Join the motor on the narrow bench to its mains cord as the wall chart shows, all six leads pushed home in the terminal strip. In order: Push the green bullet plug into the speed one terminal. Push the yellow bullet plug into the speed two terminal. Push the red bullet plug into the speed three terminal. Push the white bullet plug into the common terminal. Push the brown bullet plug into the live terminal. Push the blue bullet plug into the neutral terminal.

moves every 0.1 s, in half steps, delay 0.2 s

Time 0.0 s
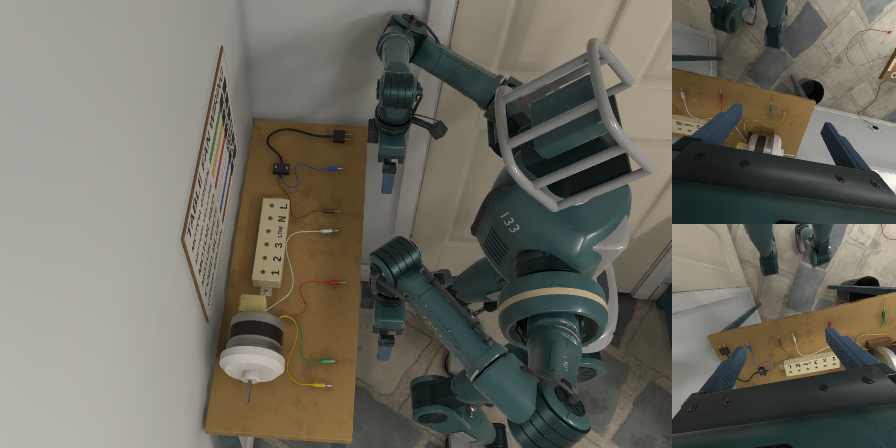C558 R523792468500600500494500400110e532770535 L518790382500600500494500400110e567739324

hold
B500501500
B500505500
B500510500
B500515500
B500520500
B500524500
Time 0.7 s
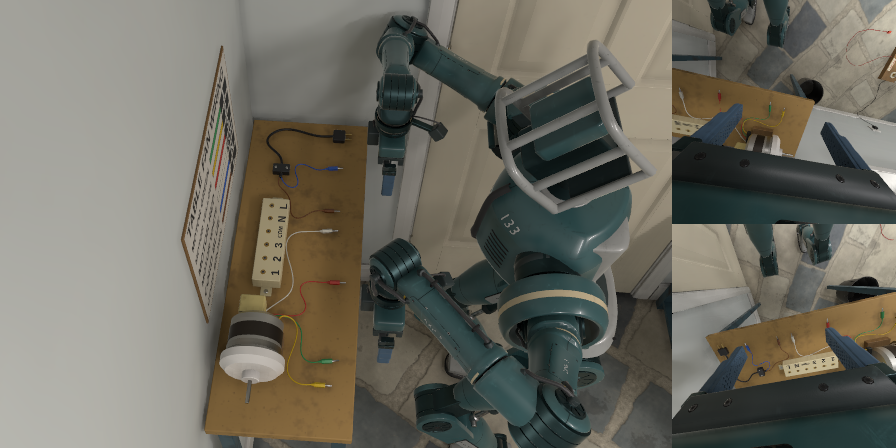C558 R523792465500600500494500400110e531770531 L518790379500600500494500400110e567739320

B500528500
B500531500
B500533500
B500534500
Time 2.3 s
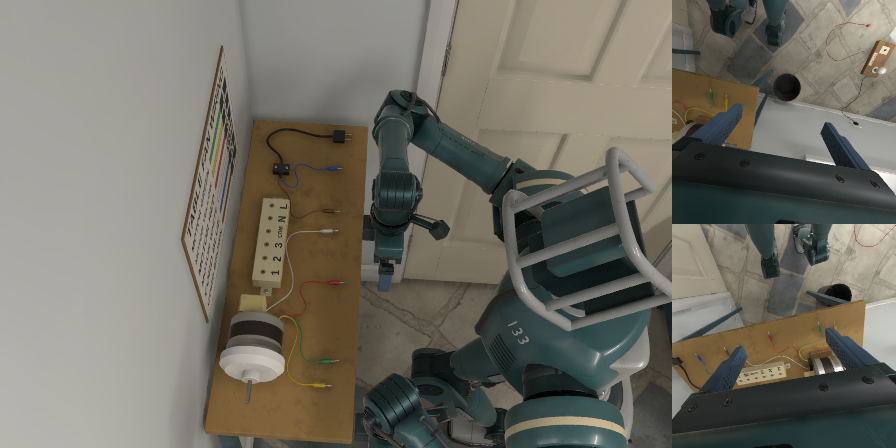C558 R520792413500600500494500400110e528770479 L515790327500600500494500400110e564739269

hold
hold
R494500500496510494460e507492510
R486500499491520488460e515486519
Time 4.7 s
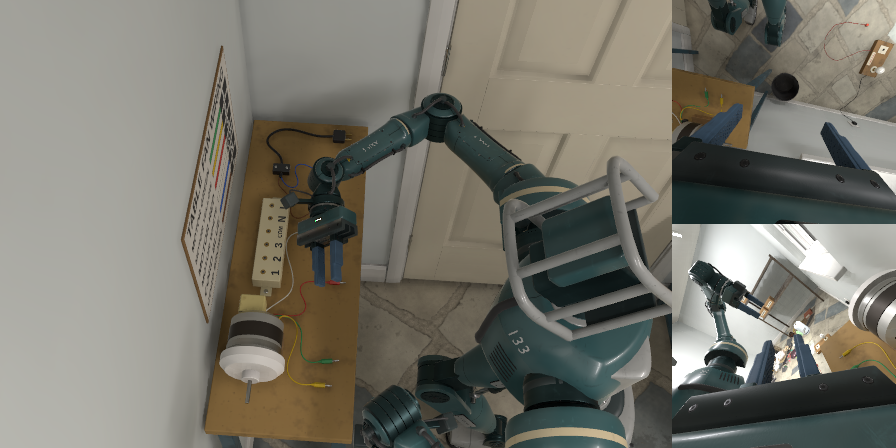C558 R494796403498506400434575506028e554798505 L515790325500600500494500400110e564739267

R491510484475526429500e516506507
R493510484477524429500e514504507
R493512484477522429500e508500504
R493512484480522427500e504494504
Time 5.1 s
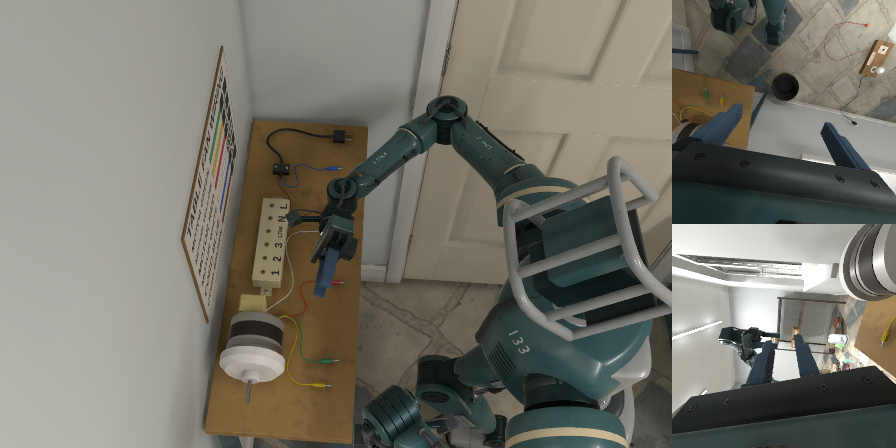C558 R491798399475493404491599495028e558801506 L515790325500600500494500400110e564739267

R495512484484522425500
R497514486486522425500
R497514486488522427500
R497516484490524427500
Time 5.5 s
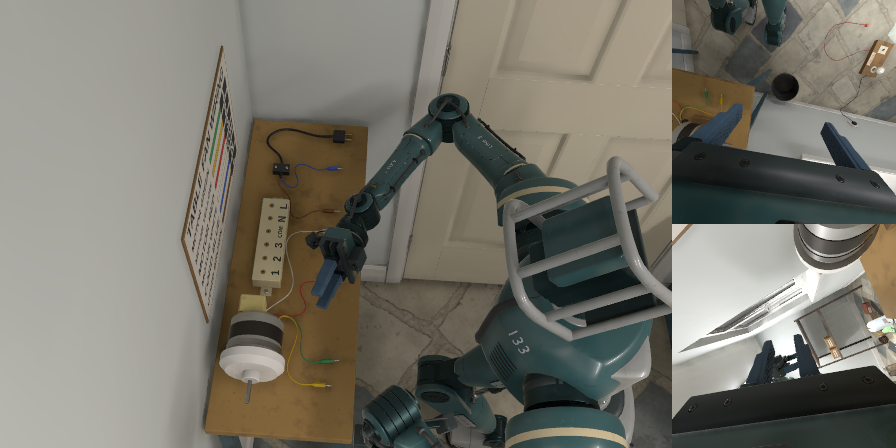C558 R490800396458498409538590480028e558798507 L515790325500600500494500400110e564739267

R499518484492526427500
R501522486496528426500
R503526486500530428500e463460480
R503528488502534428500
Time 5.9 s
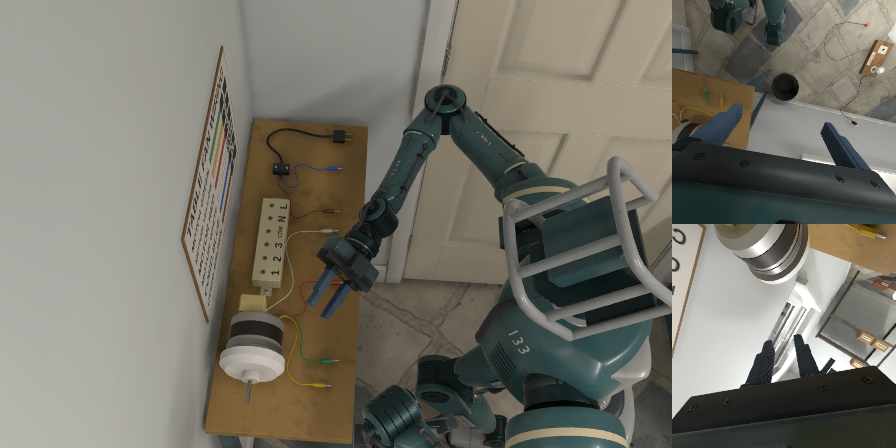C558 R489804393445519418575555463028e552788505 L515790325500600500494500400110e564739267

R502530490506538428500
R502532490509540430500
R504536492511542434500
R506538494513546437500e447462441
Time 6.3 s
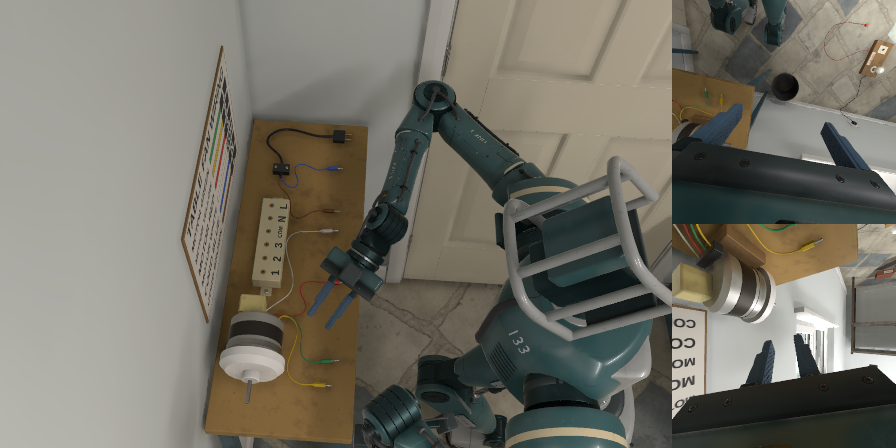C558 R490811390445551434580512442028e542781497 L515790325500600500494500400110e564739267

R506540496517548439500
R504540496521550439500
R504542496523550441500
R506542498525550447500
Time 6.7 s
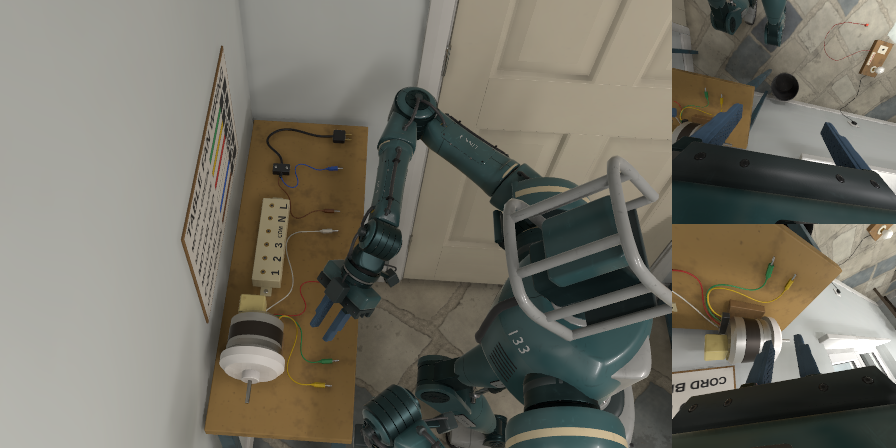C558 R491819389458581460554486417028e530774482 L515790325500600500494500400110e564739267

R504540500526548453500
R502534502524542459500
R504526500518532469500
R504522500515526477500e486498457
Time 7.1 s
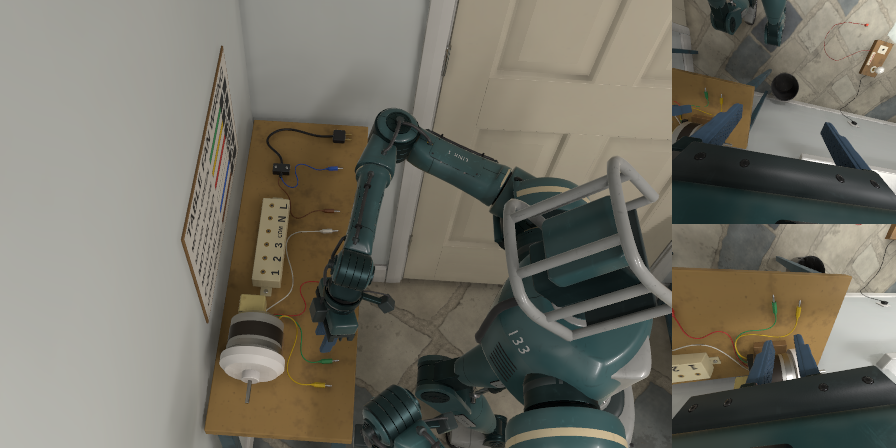C558 R492828389484598488514490401028e522773466 L515790325500600500494500400110e564739267

R502514500511518485500
R500506500504510492500
R500504500502504496500
hold
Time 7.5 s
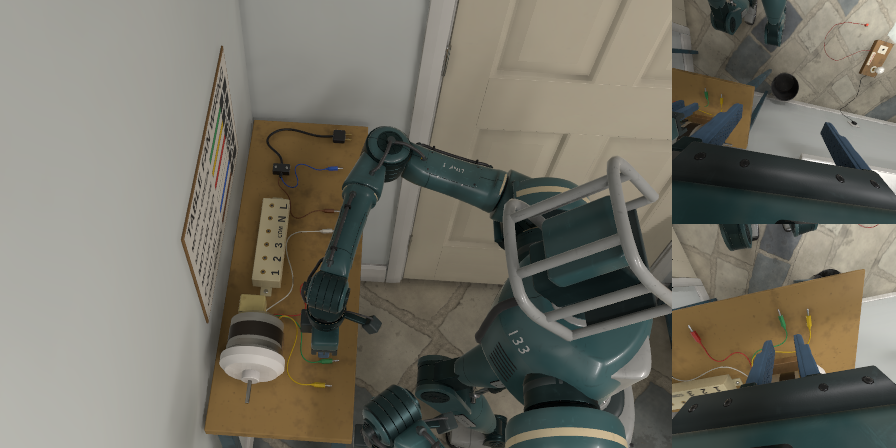C558 R493832389499600499495499400028e520773459 L515790325500600500494500400110e564739267

hold
hold
R502510500500498494494
R502522500499494486500
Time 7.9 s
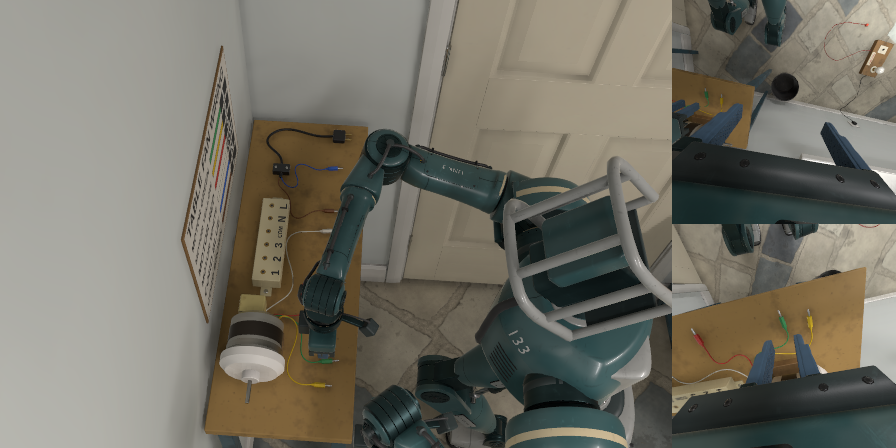C558 R493833389500600500494500400028e520773459 L515790325500600500494500400110e564739267

R502530500499492478500
R502534498499492474500
R502538496501492472500
R504538498501490472500
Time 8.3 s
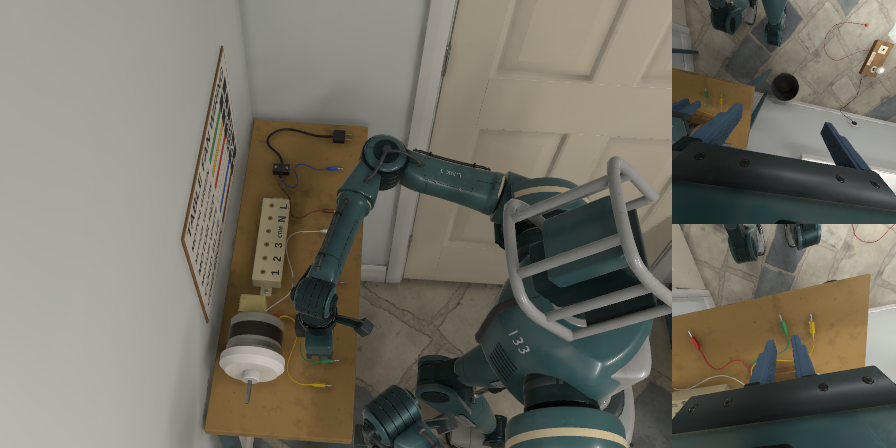C558 R493837389513599500499500400022e518779456 L515790325500600500494500400110e564739267

R504538498499490474500
R502538500499494480500
R502538500501496488500
R500534500
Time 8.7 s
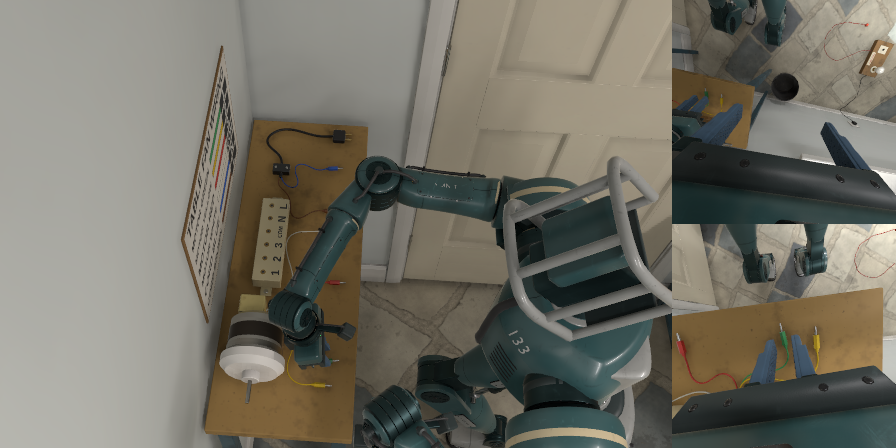C558 R494846389533594501505500400022e517787450 L515790325500600500494500400110e564739267

R500520500
hold
hold
R500502500500500500478
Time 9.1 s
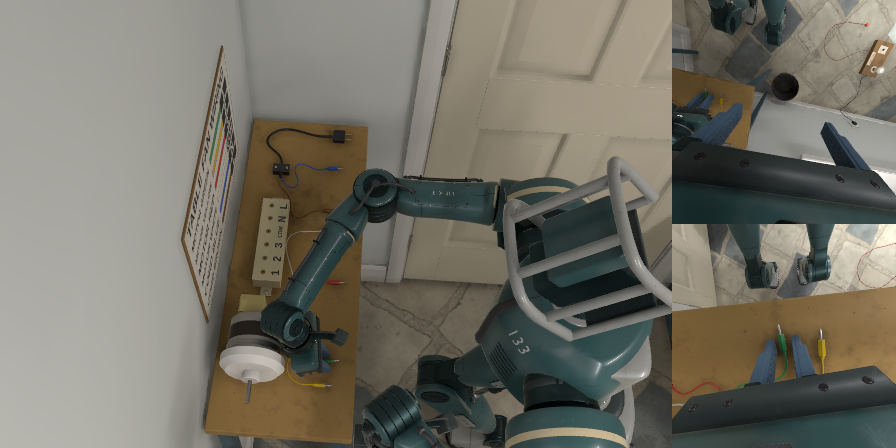C558 R494851389536593502507500400022e517790448 L515790325500600500494500400110e564739267

hold
hold
hold
hold
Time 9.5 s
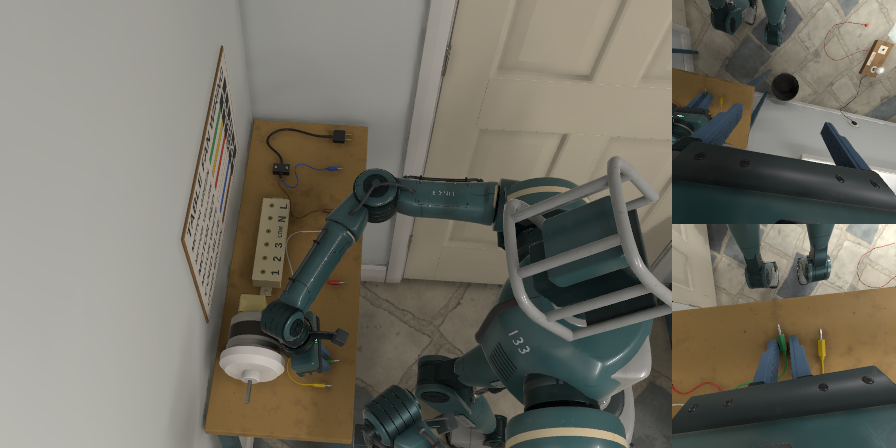C558 R494851389536593502507500400010e517790448 L515790325500600500494500400110e564739267

hold
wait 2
R500492506500502508500
R499482514499502518500e504470534
R497468520501502526500
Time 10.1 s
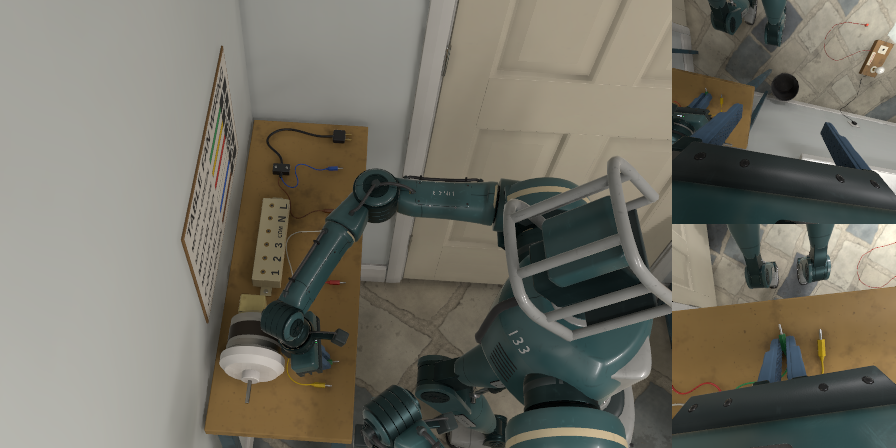C558 R494850389532595502506500400008e517789450 L515790325500600500494500400110e564739267

R495462524500502532500
R491464530500502534500
R486466537498502534500
R478472547498504534500
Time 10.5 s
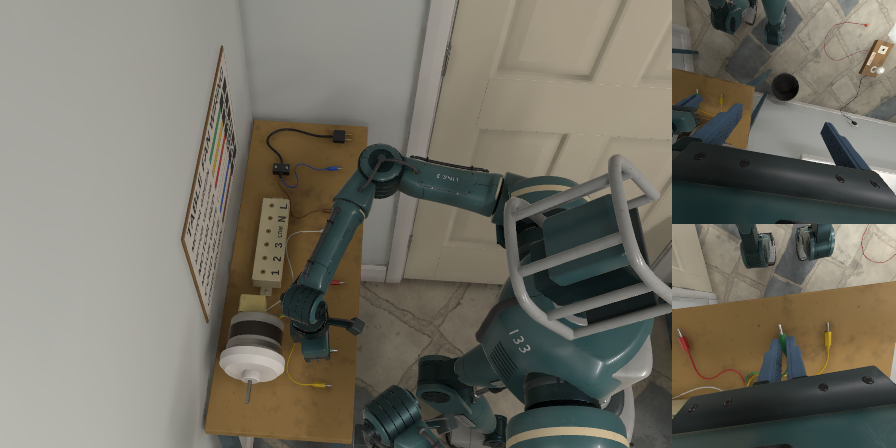C558 R493844394511599502505501400008e519780460 L515790325500600500494500400110e564738267

R469478555500504534500
R465482558500502534500
R465484558500502534500e531482554
R465484558500502536500
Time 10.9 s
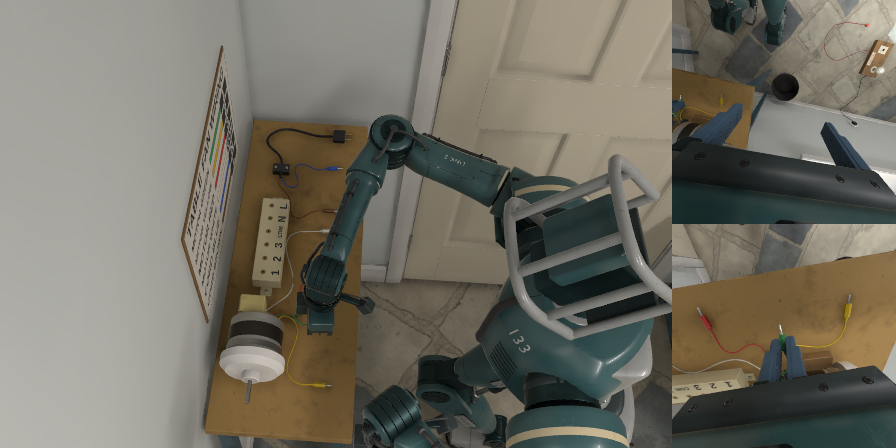C558 R486838406485599501502502400008e525775474 L515790325500600500494500400110e564738267

R463484556500502536500
R463486558500502534500
R463486558500504534500
R463484558500504536500
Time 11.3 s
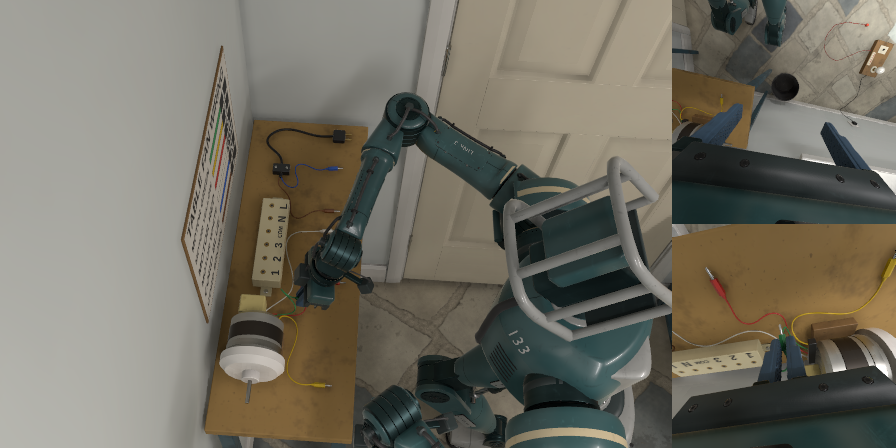C558 R477835420456590502500502400008e533774485 L515790325500600500494500400110e564739267

R463484554500502536500
R464488548500502534500e532508536
R464492542500504534500
R462494530500504536500
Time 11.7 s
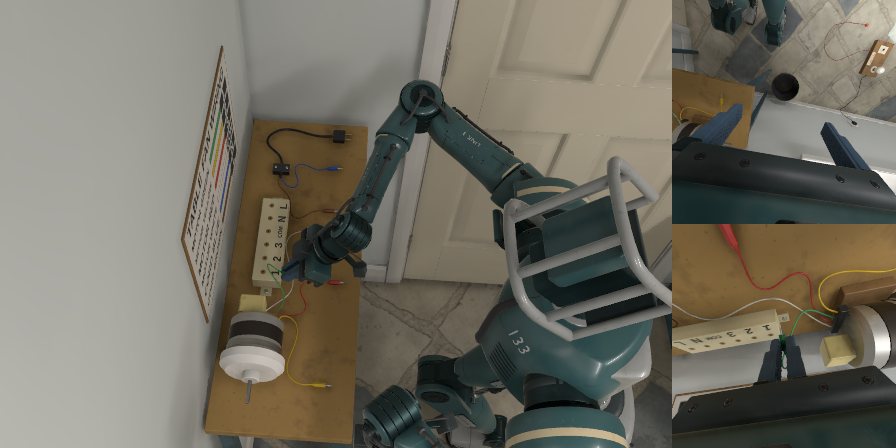C558 R470832431436577503497502400008e540776494 L515790325500600500494500400110e564739267

R461502518500502536500
R461504510500502534500
R468508504501502530500
R478516499501500520500
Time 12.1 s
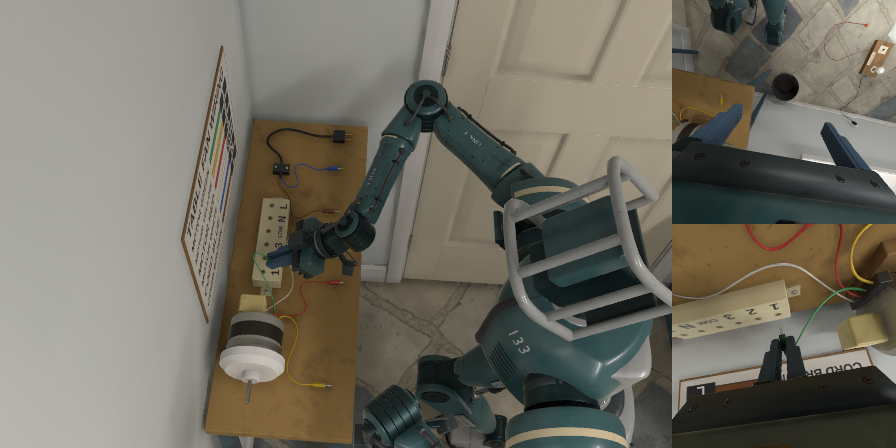C558 R462832436418557505495501400008e542782497 L515790325500600500494500400110e564739267

R488524499500500510500
R496518502500500504500
R500508502500500502500
hold
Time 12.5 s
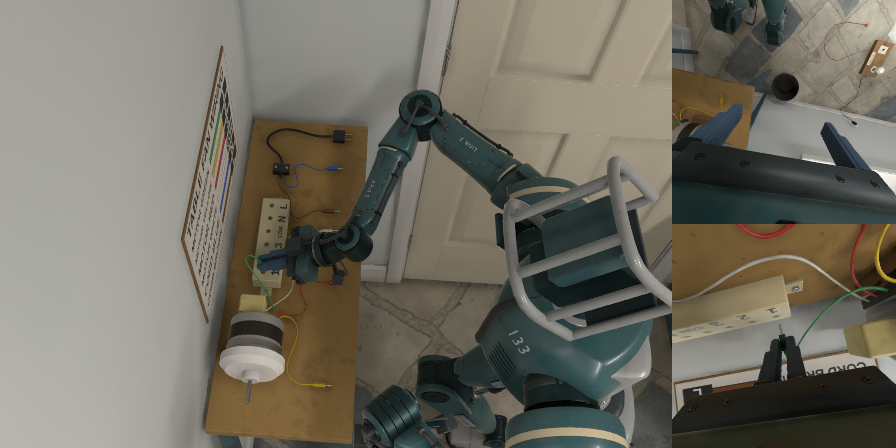C558 R458835436413549505495500400008e541787496 L515790325500600500494500400110e564739267

R500500500
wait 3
R498504502e498492500
R498508504e498496498
R498506502
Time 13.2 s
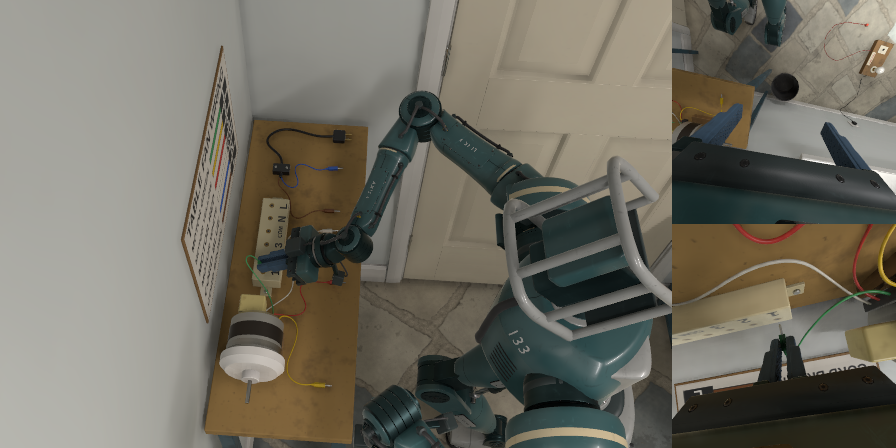C558 R458836436413549505494500400008e541786496 L515790325500600500494500400110e564739267

R500506502
R500508500
R502512500
R502512500
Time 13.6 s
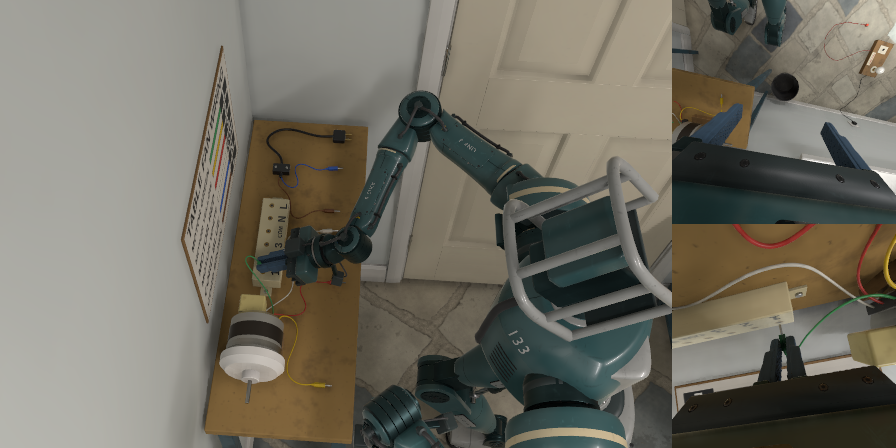C558 R458838436413549505494500400008e541787496 L515790325500600500494500400110e564739267

R500510500500500500508
R502508500
R504508500
R506508500
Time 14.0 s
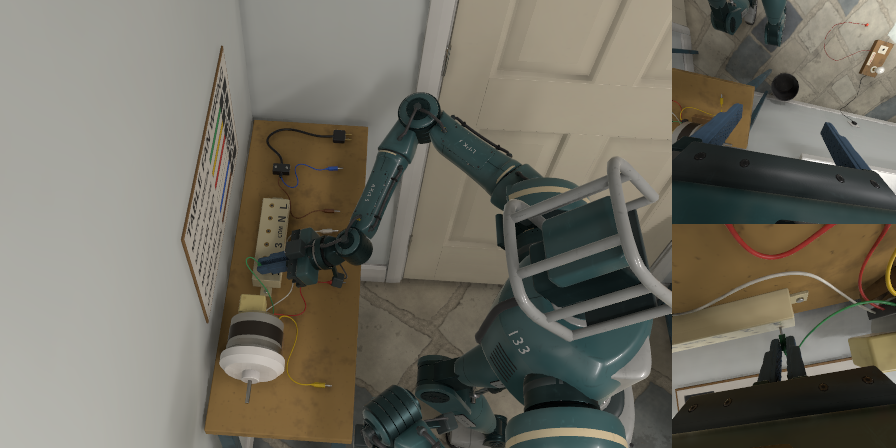C558 R458839436412548505494500400009e541788496 L515790325500600500494500400110e564739267

R508506500
hold
R502504500
R500504500500500498490
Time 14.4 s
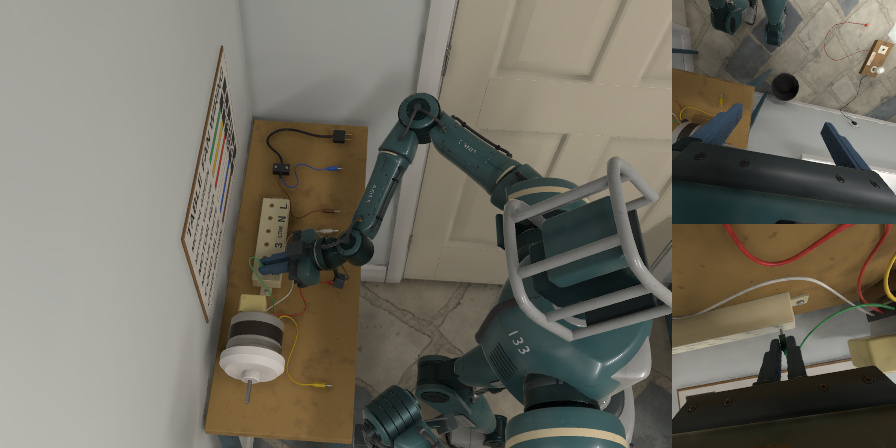C558 R459839436412548505495500400009e541788496 L515790325500600500494500400110e564739267

hold
hold
R500502500500500500500
hold
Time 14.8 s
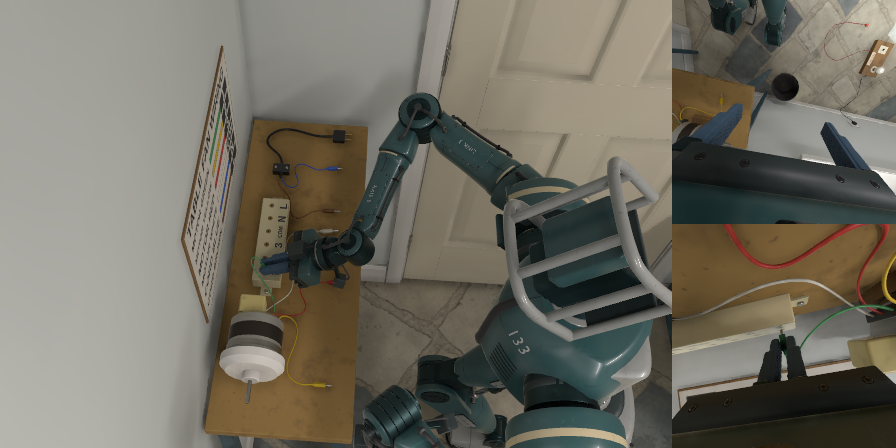C558 R459839436413548505495500400008e541788496 L515790325500600500494500400110e564739267

hold
R498502500500500494500
R498504502498500490500
R498508502
R500514502
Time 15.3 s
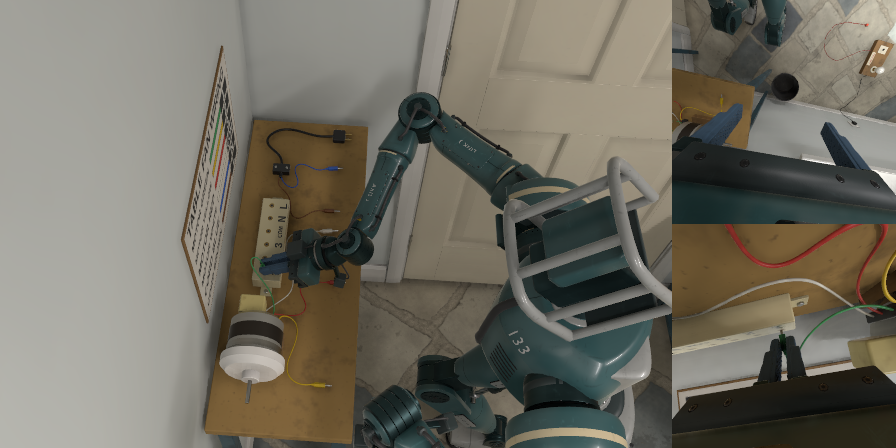C558 R459839436414552505495500400008e541787496 L515790325500600500494500400110e564739267

R498522502
R498526502
R498522502
hold
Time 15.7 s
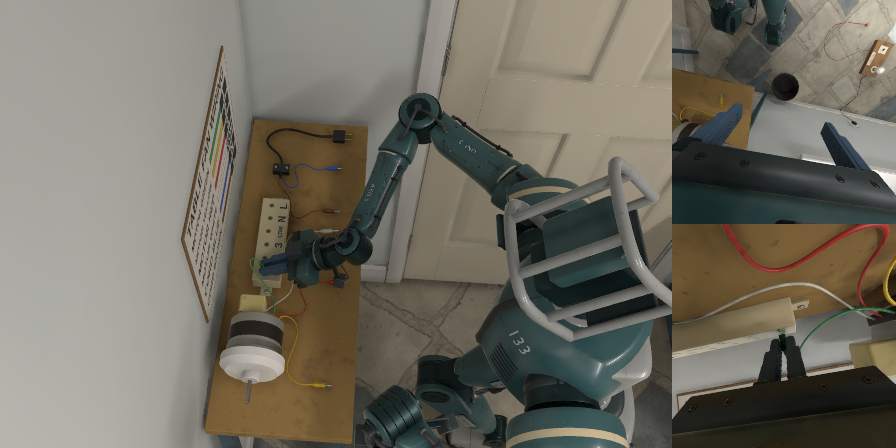C558 R459841436414551504495500400008e541789496 L515790325500600500494500400110e564739267

R498510502
R498504502
R500500502
R500498502
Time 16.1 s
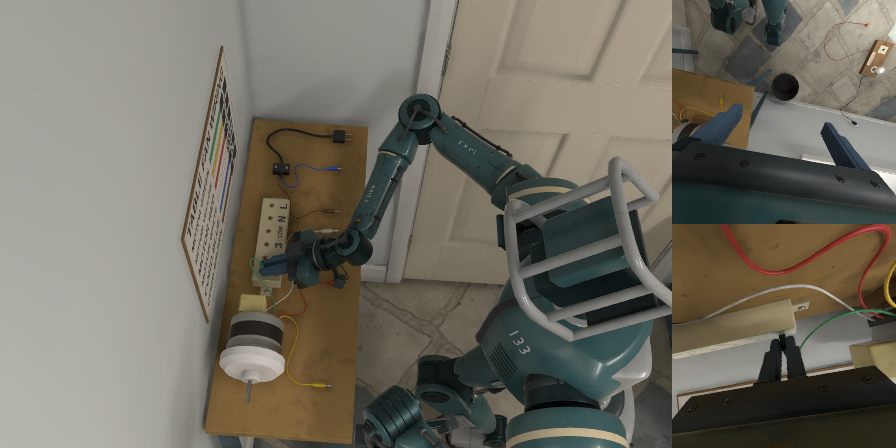C558 R459841436414551504495500400008e541789496 L515790325500600500494500400110e564739267

hold
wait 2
R500498502502502500515
R498500502
R498500502500500500500
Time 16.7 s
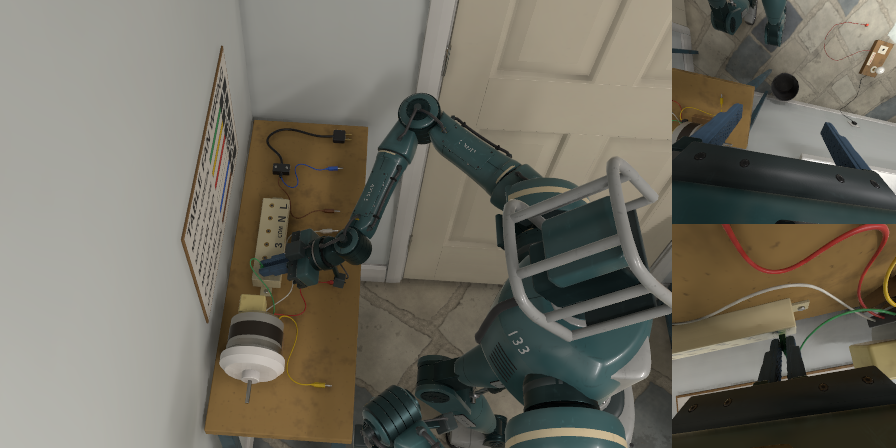C558 R459841436415552504495500400008e541788496 L515790325500600500494500400110e564739267

hold
hold
hold
hold
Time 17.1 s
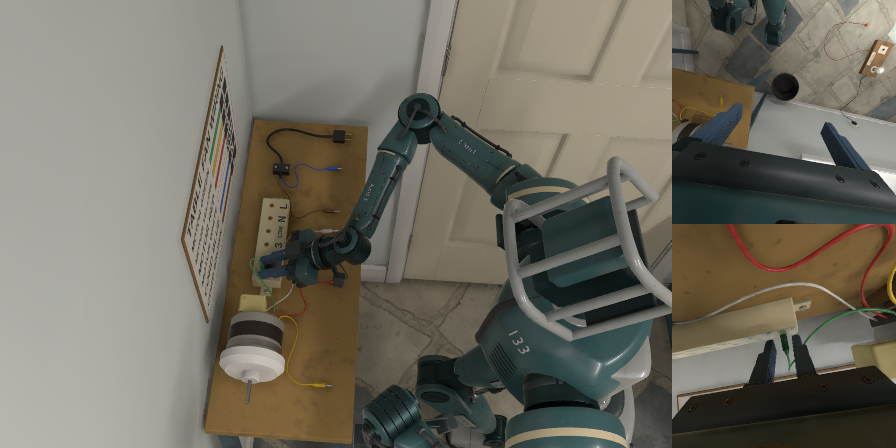C558 R459841437415552505494500400023e541788496 L515790325500600500494500400110e564739267

hold
R518490497500500492505e502482504
R536482494499500482500e506468506 Le498500500
R543480484499500474500e500466498
R542484470498500468500e491466490
R536490452498500466500e473466471
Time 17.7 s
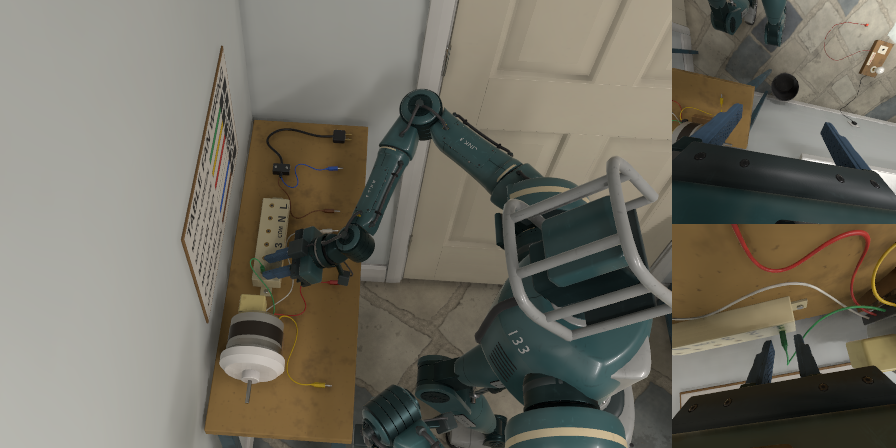C558 R464838436420560505494500400028e542783497 L515790325500600500494500400110e564739267

R529494439500500466500
R527498435500500464500
R529498433498500464500
R531498435498500464500
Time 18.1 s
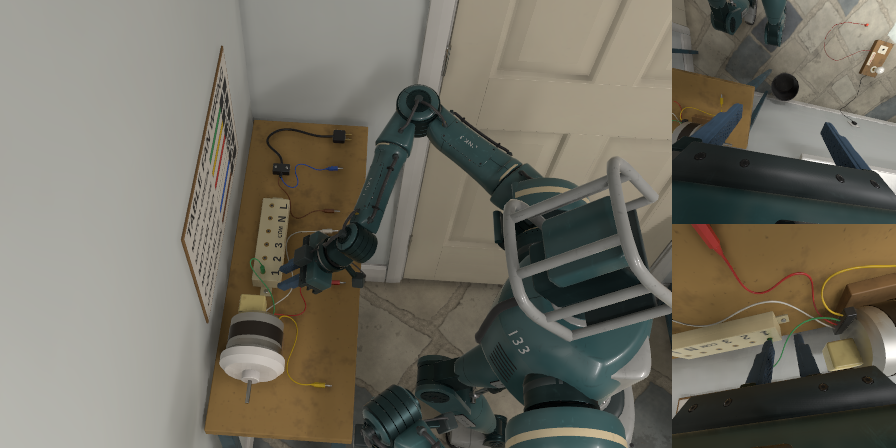C558 R472836424438578504494500400028e534777488 L515790325500600500494500400110e564739267

R531500435498500464500
R529500435498500464500
R529498435496500464500e469490440
R527500437498500466500e471494438
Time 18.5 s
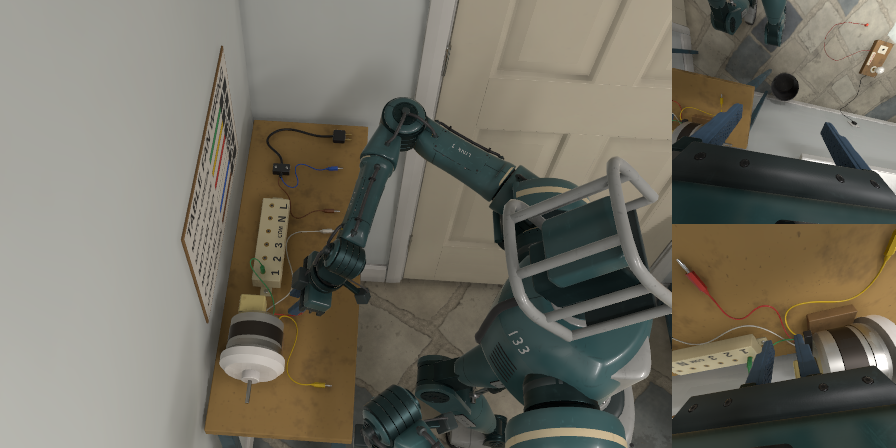C558 R478836410462592502494500400028e526775476 L515790325500600500494500400110e564739267

R525502435498500466500
R523508433498500464500
R519510433498500464500
R517512433498500466500
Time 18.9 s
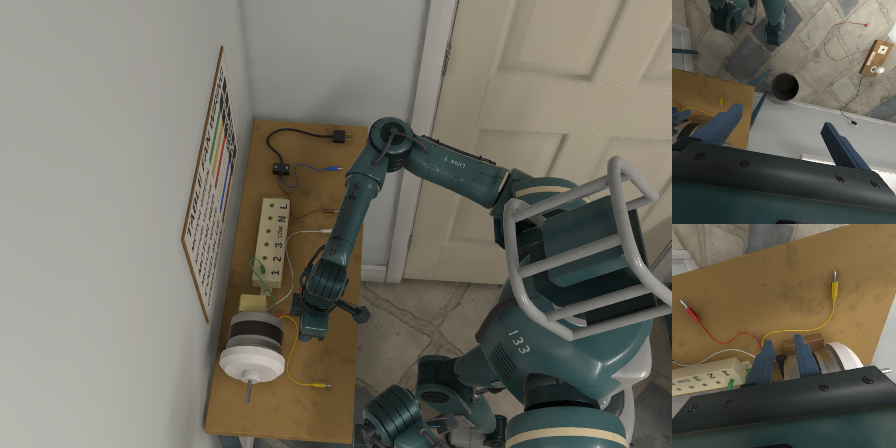C558 R484836396488599501494500400028e520776462 L515790325500600500494500400110e564739267

R515514435498500468500
R511516444497500474500
R508514458499500480500
R505508476498500490500
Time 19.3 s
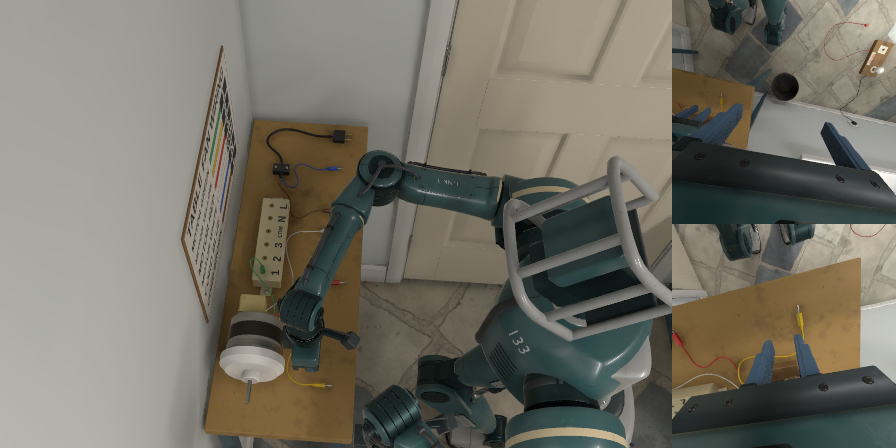C558 R488840380516599499494500400028e516782446 L515790325500600500494500400110e564739267

R500502490
R498500498500500500500
hold
hold
